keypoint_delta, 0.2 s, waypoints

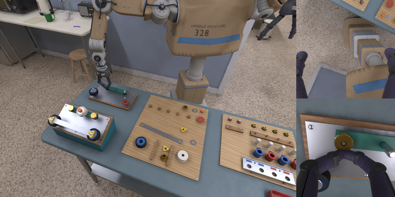R -285 721 821, -1 100 -3, 96 0 -28, 0, tips 0 -6 143, 0 1 141. L 574 312 701, 0 100 0, -99 0 -11, 126, tips 0 75 146, 0 -74 147. Base. Camera 1653, 0 71 70, 100 0 0

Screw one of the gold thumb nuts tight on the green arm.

R501502514502499509502499507t500499503i500505506 L500500501500500500500500500 B500500500
